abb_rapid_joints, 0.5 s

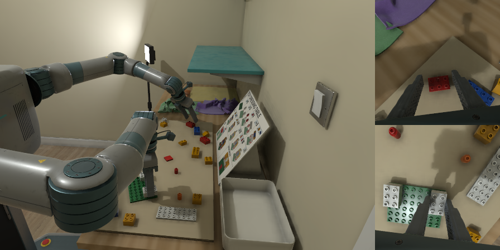R joints 88 18 -94 106 -93 86 -109, 534 -5 821, 0 0 -100, 30 -95 0, 30. L joints 96 63 -108 94 -121 71 -95, 689 573 837, 37 37 -85, 72 -69 1, 61. Torso joints 611. Base. Camera 658 -642 1384, 1 90 -44, 100 0 2
T_ROB_R: MoveAbsJ [88.1,18.1,-94.5,106.3,-93.5,85.5,-109.1], vmax, fine, tool0;
T_ROB_R: g_MoveTo 30.3;
T_ROB_L: MoveAbsJ [95.7,63.4,-108.3,93.6,-120.7,70.8,-94.9], vmax, fine, tool0;
T_ROB_L: g_MoveTo 61.4;
Set_torso [610.9];
Set_base [0.0,0.0,0.0];

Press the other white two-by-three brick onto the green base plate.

T_ROB_R: MoveAbsJ [86.6,17.9,-95.4,105.7,-95.1,84.5,-109.5], vmax, fine, tool0;
T_ROB_R: g_MoveTo 20.4;
T_ROB_L: MoveAbsJ [95.6,63.2,-108.3,93.3,-120.6,70.7,-95.0], vmax, fine, tool0;
Set_base [0.0,-0.1,0.0];
